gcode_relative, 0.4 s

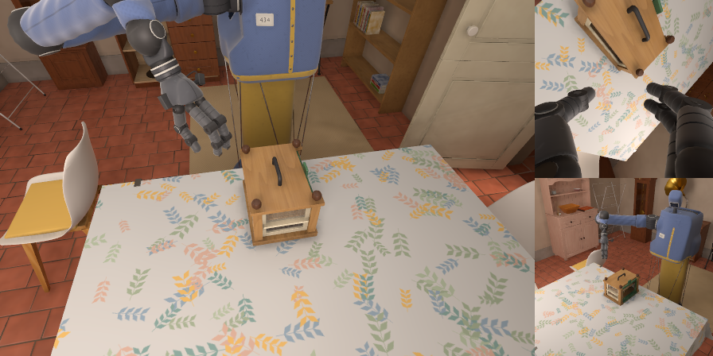R 738 -285 336, 31 33 -89, 61 65 45, 84, tips 0 -60 177, 15 47 178, -15 47 178. Base. Camera 1288 -224 785, -67 11 -73, 16 99 0

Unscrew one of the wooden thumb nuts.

G91 G1 X23.9 Y26.6 Z-8.1 A-5.4 B5.4 C-9.3 S50.6
M100 (thumb) 0.0 15.0 0.0
M100 (index) 0.0 -12.6 0.1
M100 (middle) 0.0 -12.6 0.1
